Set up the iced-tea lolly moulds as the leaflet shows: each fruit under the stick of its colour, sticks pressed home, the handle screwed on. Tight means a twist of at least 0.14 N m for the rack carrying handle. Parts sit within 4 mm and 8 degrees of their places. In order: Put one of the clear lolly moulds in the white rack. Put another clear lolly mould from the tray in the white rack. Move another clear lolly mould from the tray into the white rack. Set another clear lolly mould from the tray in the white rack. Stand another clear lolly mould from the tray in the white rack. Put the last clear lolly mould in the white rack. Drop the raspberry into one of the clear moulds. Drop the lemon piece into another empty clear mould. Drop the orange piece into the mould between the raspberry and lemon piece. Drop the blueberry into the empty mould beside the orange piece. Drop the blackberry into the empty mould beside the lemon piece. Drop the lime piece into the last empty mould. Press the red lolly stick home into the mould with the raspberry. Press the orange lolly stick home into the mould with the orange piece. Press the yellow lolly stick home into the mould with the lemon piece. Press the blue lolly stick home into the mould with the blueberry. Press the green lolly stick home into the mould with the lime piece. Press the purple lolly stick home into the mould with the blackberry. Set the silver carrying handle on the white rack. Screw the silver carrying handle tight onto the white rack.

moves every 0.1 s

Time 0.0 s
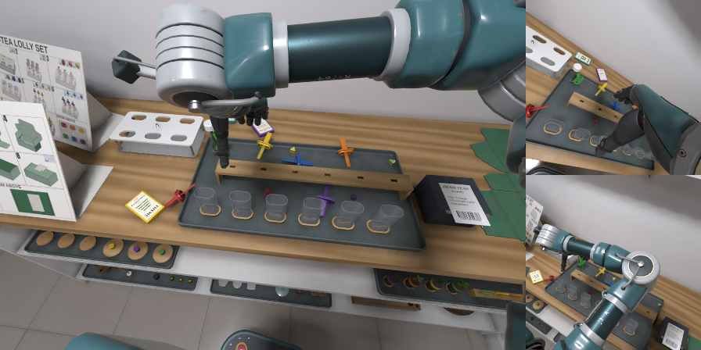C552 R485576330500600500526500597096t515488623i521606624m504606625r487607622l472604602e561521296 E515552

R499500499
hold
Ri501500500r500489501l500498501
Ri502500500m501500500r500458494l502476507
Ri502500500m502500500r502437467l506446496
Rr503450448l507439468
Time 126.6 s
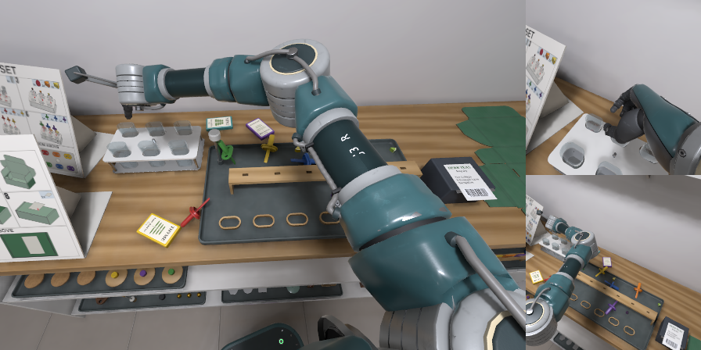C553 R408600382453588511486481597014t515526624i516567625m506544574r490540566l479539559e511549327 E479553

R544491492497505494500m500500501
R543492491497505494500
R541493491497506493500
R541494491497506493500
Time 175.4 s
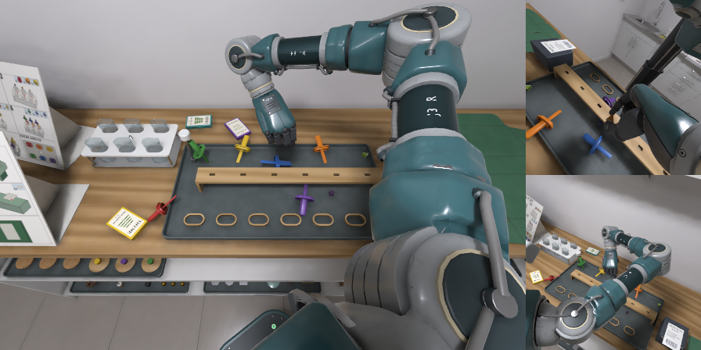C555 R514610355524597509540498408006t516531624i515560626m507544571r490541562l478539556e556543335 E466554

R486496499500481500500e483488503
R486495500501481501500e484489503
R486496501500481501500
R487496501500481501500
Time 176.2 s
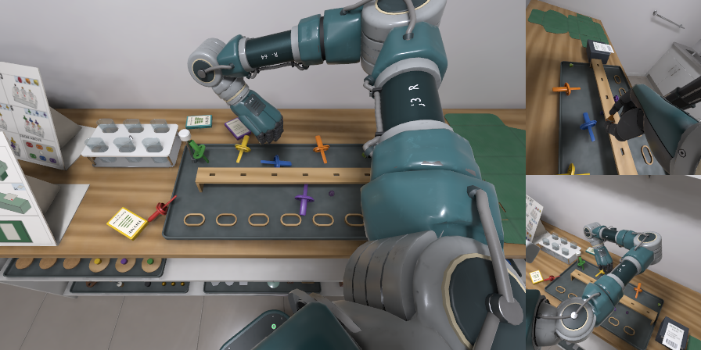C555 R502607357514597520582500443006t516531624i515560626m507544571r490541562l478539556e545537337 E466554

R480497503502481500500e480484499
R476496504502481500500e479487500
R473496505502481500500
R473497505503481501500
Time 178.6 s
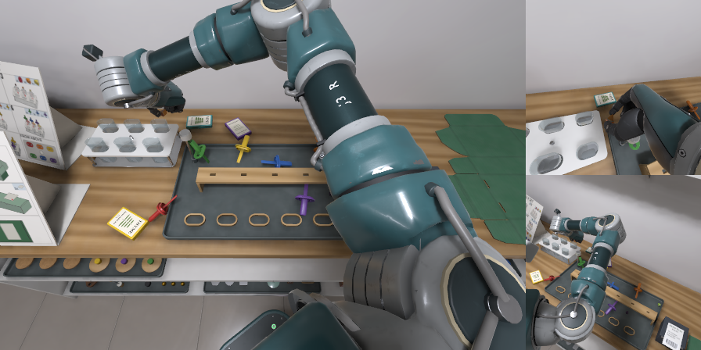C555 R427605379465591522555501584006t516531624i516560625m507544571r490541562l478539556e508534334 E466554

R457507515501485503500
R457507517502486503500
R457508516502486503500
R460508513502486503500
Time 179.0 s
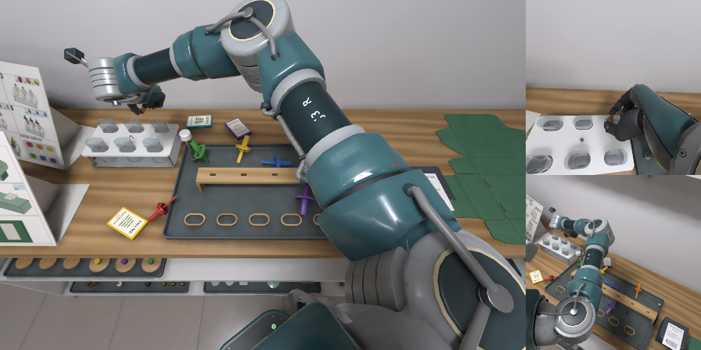C555 R409609386458589515536501593006t516531624i516560625m507544571r490541562l478539556e498542332 E466554

R475504507501491502500
R491501502
hold
hold
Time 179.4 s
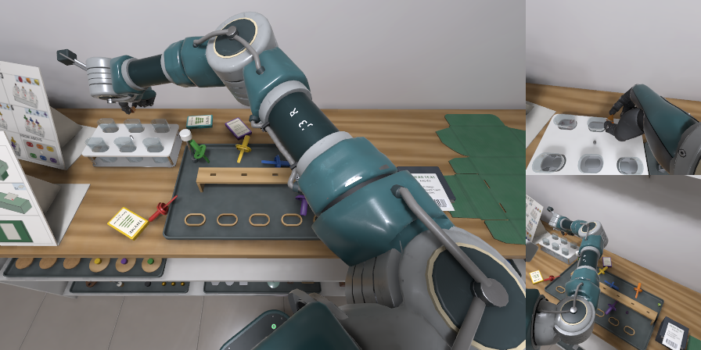C555 R403610388456589512528501596006t516531624i516560625m507544571r490541562l478539556e494545331 E466554

hold
hold
R486506503501495501500
R475512507501490502500
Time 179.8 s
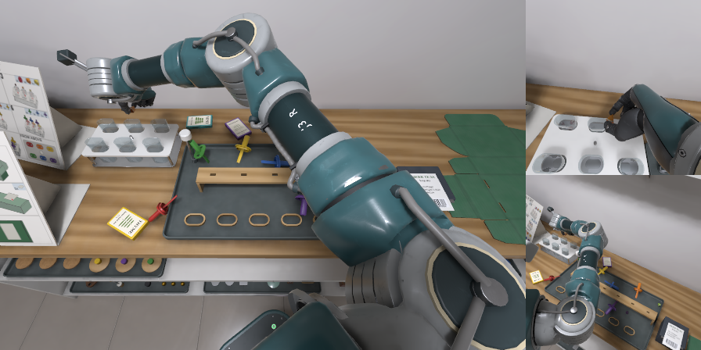C555 R401610389455588512526501597006t516531624i516560625m507544571r490541562l478539556e492547330 E466554

R478517506501492501500
R489516503501497501500t499503500
R497512500
R501507499
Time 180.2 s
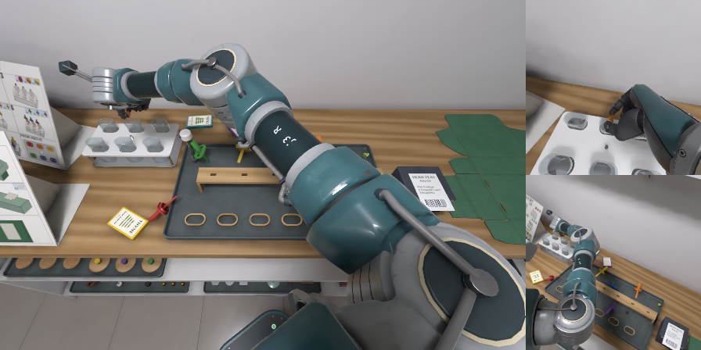C555 R395617391453588509519500598006t516531624i516560625m507544571r490541562l478539556e487554327 E466554

R501505497
R500507497
R499507498
R500505498t500499500i500503500m500499503r500499503l501499502
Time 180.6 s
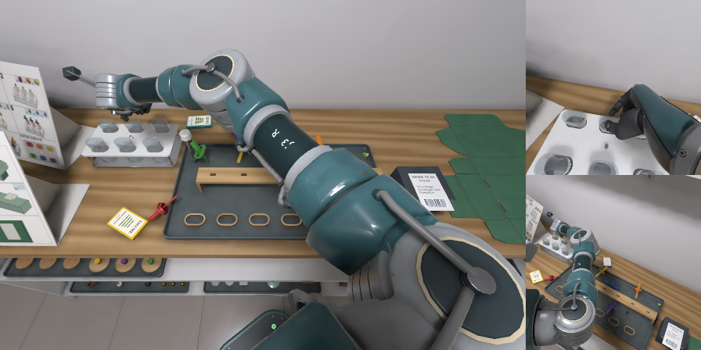C555 R395620391453588509519500598002t515534624i516558625m507544571r490541562l478539556e486556327 E466554

Rt500499500
R501500498m499500502l500500502
Rm499501501r499500502
Rl500501501
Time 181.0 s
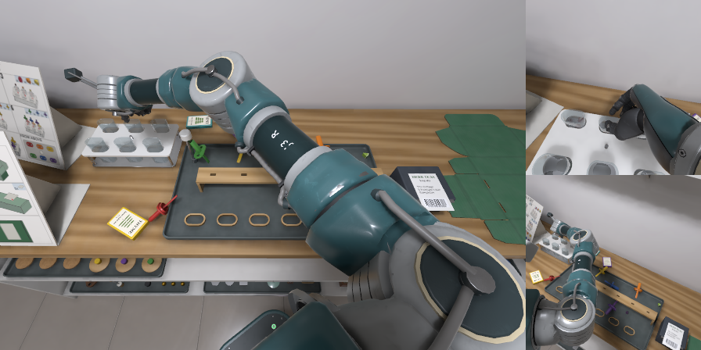C555 R395621391453588509519500598004t515533624i516561625m506544574r490540566l479539559e486556326 E466554

Rm500500501r500500501l500500501
hold
R501499498
R502499497
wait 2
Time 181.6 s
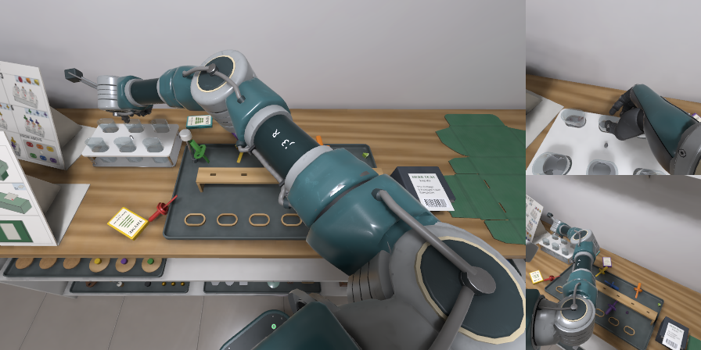C555 R395621391453588509519500598004t515533624i516561625m506543574r490540566l478539560e486556327 E466554

hold
R500487498t500496500i499504500
R501476497499500500500t500494500i499506500
R507472494498505501500
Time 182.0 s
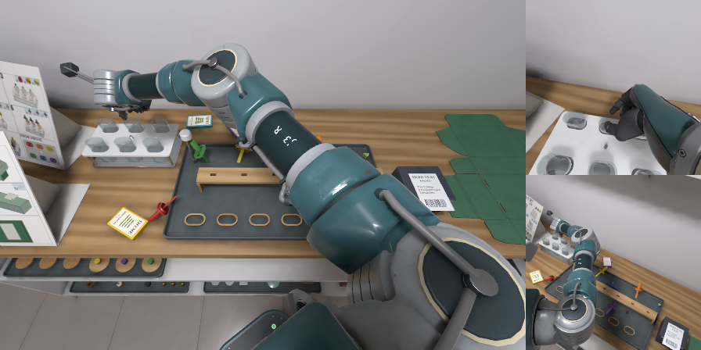C555 R395616391453588509519500598009t515530624i515564625m506543574r490540566l478539560e488553327 E466554

R514478491496510501500
R519485490494514502500
R523492490493516503500
R524495489493518503500
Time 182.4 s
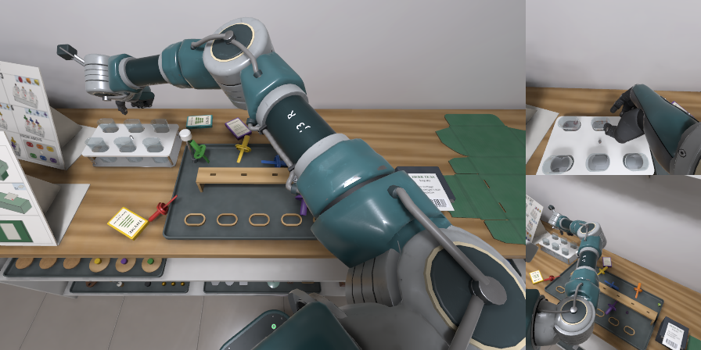C555 R402609388451587511536509593013t515527624i515566625m506543574r490540566l478539560e493546330 E466554

R524495488492518503500
R524494489492518503500
R525495489492518503500
R525495490492518503500
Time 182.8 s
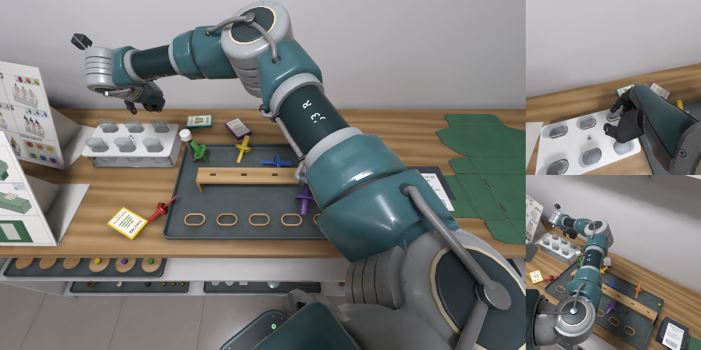C555 R413607384451586515558520579013t515527624i515566625m506543574r490540566l478539560e499542333 E466554

R524494490493518503500
R522494489493518503500
R522495489492518503500
R522496489492519503500
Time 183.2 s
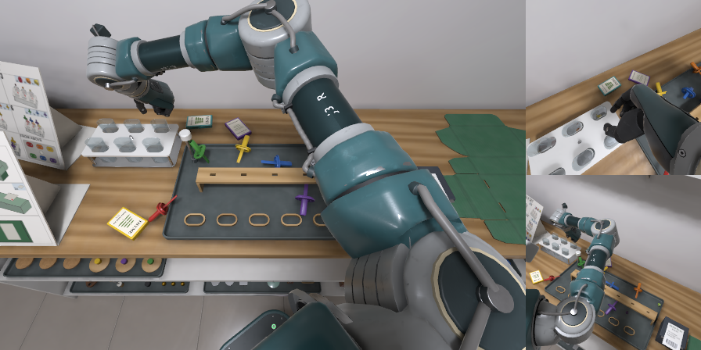C555 R422605380451585519575531558013t515527624i515566625m506543574r490540566l478539560e505540335 E466554

R522496489493519503500
R521497487493518503500e510495502
R520498488494518503500
R519500488494519502500
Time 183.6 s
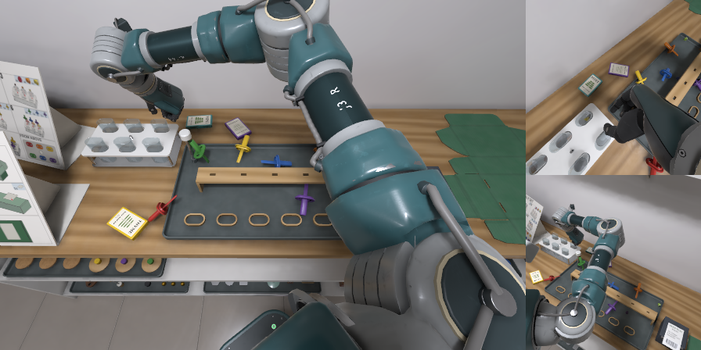C555 R431604376452584524586539533013t515527624i515566625m506543574r490540566l478539560e510538336 E466554

R518501489494519502500
R518501490494519503500
R519501490495519503500
R520500490495518503500
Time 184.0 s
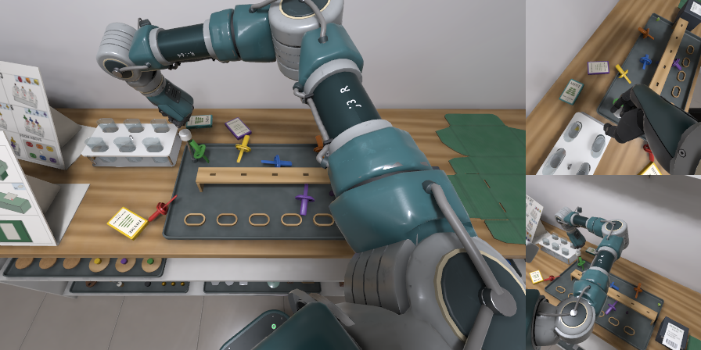C555 R439605373456585530589545505013t515527624i515566625m506543574r490540566l478539560e515538337 E466554

R520499490494518502500
R519498490494519502500
R519499490494519502500
R518500490494519503500
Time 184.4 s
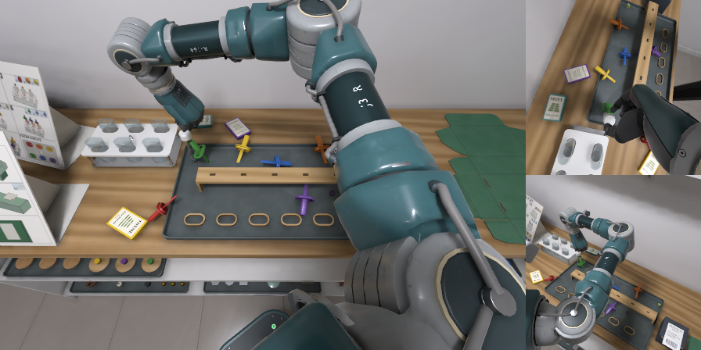C555 R448604369461586534585547477013t515527624i515566625m506543574r490540566l478539560e520539338 E466554

R519500491494519503500
R518500491495519503500
R517499491495518503500
R517498491496519502500
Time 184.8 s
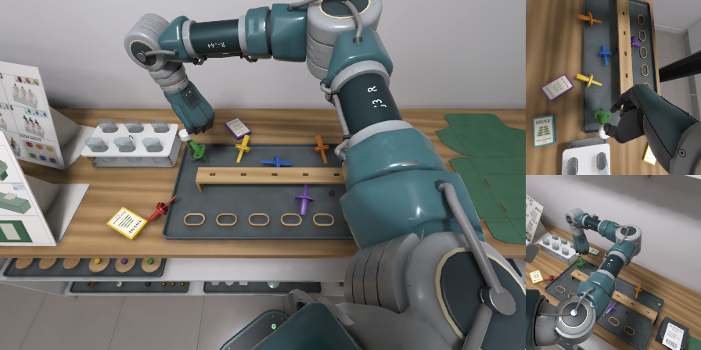C555 R455604366467587537573548452013t515527624i515566625m506543574r490540566l478539560e527540338 E466554

R516498491497519501500
R514499492498519501500
R514501493498520501500
R514501494498520500500e511499499
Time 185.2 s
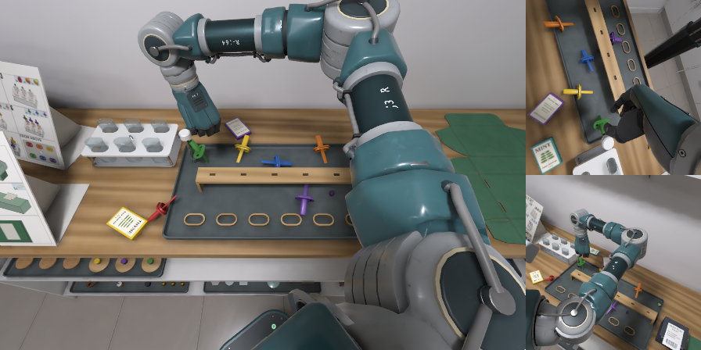C555 R462604363477588542555547432013t515527624i515566625m506543574r490540566l478539560e533541339 E466554

R515500495498520500500
R515499495499520500500
R516500495499520501500
R515500495499519501500
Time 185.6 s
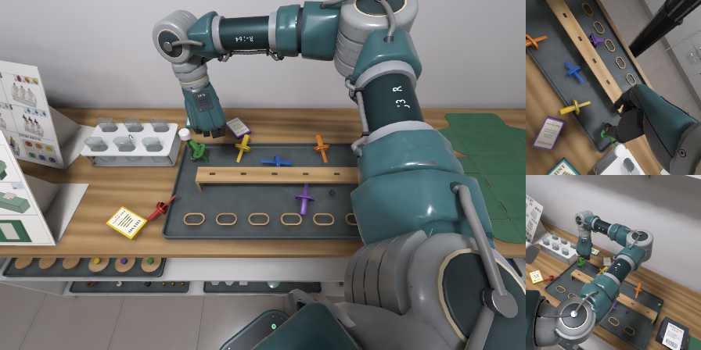C555 R469604362489589545533546418013t515527624i515566625m506543574r490540566l478539560e539540338 E466554

R514500496499519500500
R513500496499520500500
R514500495498520501500
R515500495498519501500
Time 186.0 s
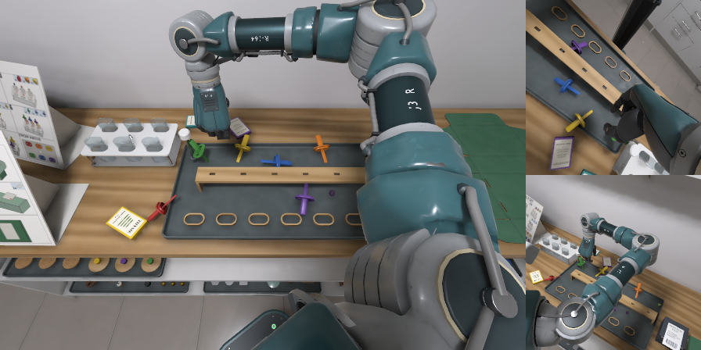C555 R475604361502589545508544411013t515527624i515566625m506543574r490540566l478539560e545540337 E466554

R515500496498519500500
R515501498498520500500
R514502499497520500500
R515503500495519500500
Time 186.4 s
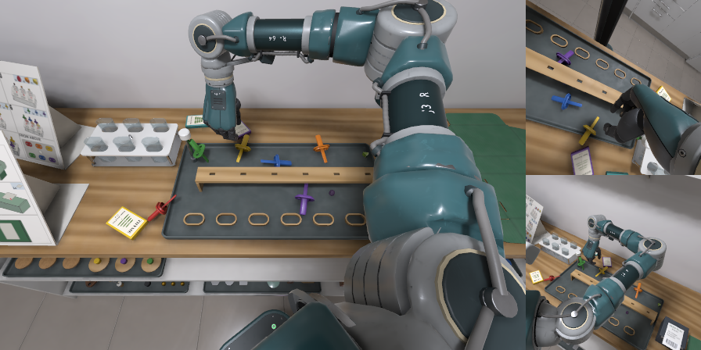C555 R482605360513591539482541411013t515527624i515566625m506543574r490540566l478539560e551542336 E466554

R514503501493518500500
R515503502492518500500e510502498
R515503501492518499500
R515503500493518499500
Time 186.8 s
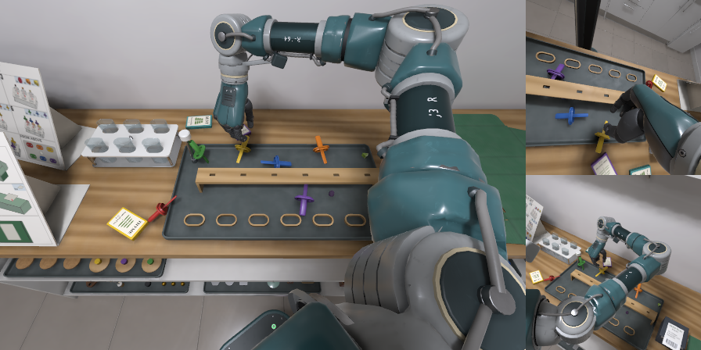C555 R489608360522594524459532415013t515527624i515566625m506543574r490540566l478539560e556544335 E466554

R515504500493518499500
R515503502493519500500
R515503503493519500500
R517503502493518500500
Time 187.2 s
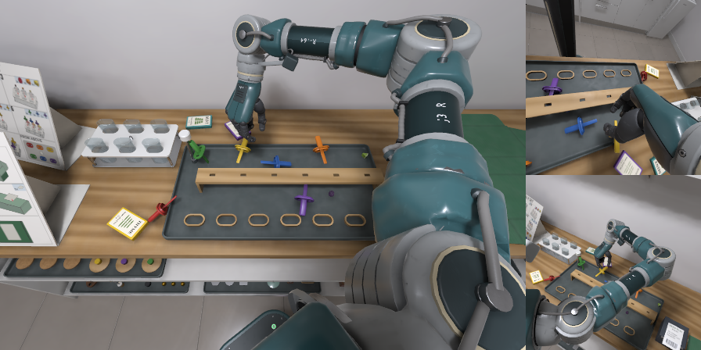C555 R495609361527596508437524426013t515527624i515566625m506543574r490540566l478539560e561546333 E466554

R517503501493518500500
R517503501493518500500
R516503502493518499500
R515504502492518499500
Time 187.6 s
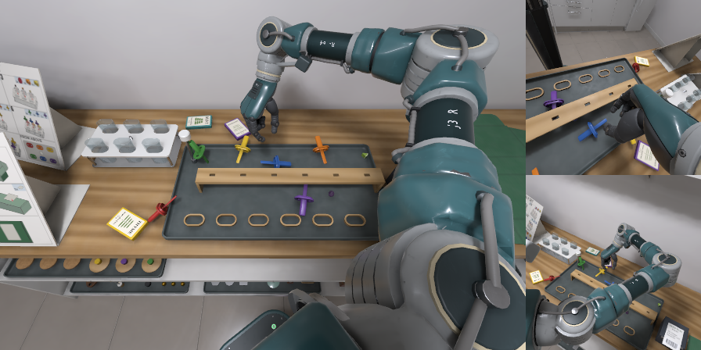C555 R502611361527596490420517443013t515527624i515566625m506543574r490540566l478539560e567548331 E466554

R514506501492518500500
R514509501492518501500
R514512500491517502500
R514514500491517503500
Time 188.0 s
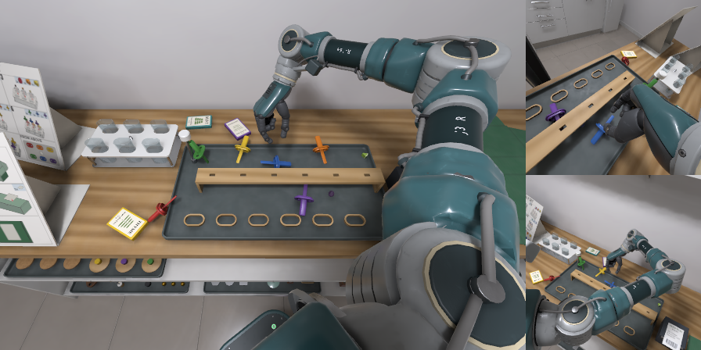C555 R508615362521594472407510463013t515527624i515566625m506543574r490540566l478539560e572551328 E466554

R515514500491517504500
R516514499491517504500
R516515498491517503500
R516516497491517503500
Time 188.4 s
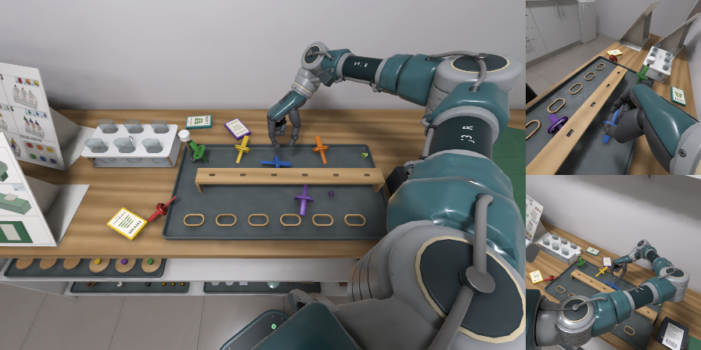C555 R514621361507589456401501487013t515527624i515566625m506543574r490540566l478539560e577555325 E466554

R516517497491517503500
R513520494492515503500
R509523490493512502500
R504523486496507501500
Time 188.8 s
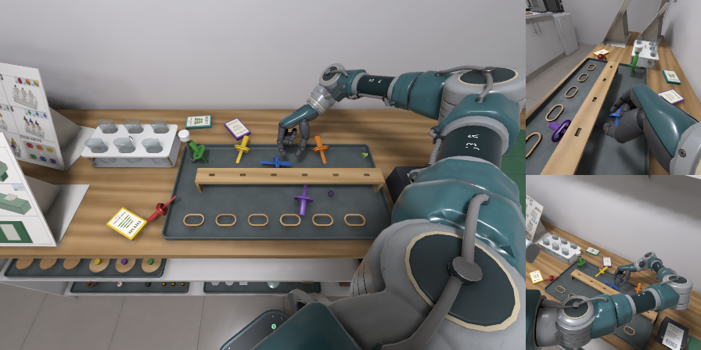C555 R519629359493583445400497508013t515527624i515566625m506543574r490540566l478539560e582558321 E466554

R501520485
R500512489
hold
hold
